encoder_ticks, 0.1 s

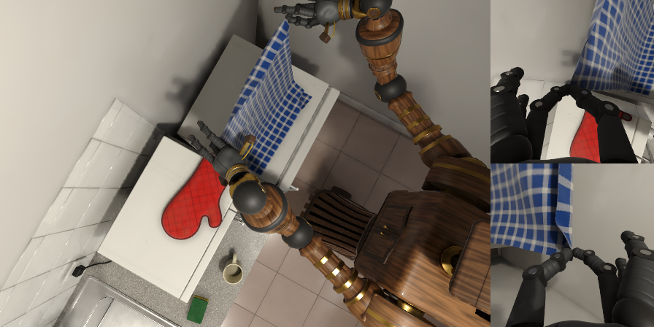R joints 62 34 84 49 -93 -12, 736 -410 531, 79 27 -55, 52 17 84, 0, tips 0 -9 145, 23 78 145, 0 7 147, -23 77 145. L joints 74 -16 78 10 -108 21, 737 17 552, 60 -40 -69, -79 -14 -60, 0, tips 0 4 144, 23 -77 145, 0 -6 148, -23 -78 145. Torso joints 833. Camera 616 99 1385, 4 -8 -100, -88 -48 0
2757,2435,3009,2610,987,1906,0,0,-9,145,23,78,145,0,7,147,-23,77,145,2886,1867,2931,2166,823,2285,0,0,4,144,23,-77,145,0,-6,148,-23,-78,145,833

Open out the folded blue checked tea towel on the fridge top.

2769,2388,2921,2542,1029,1858,0,0,24,123,23,78,145,0,-39,109,-23,78,145,2915,1856,2796,2088,888,2244,0,0,-25,123,23,-78,145,0,41,108,-23,-78,145,834
